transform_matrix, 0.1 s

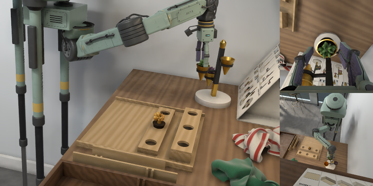R 762 82 190, 10 3 -99, -30 95 0, 69. Base. Camera 771 -1388 619, -17 91 -39, 97 22 9
matrix: -0.949 -0.298 0.099 0.762 -0.297 0.955 0.028 0.082 -0.103 -0.002 -0.995 0.190; gripper: 0.069
base: 0.000 0.000 0.000

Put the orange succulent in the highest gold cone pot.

matrix: -0.949 -0.298 0.099 0.760 -0.297 0.954 0.029 0.083 -0.104 -0.002 -0.995 0.199
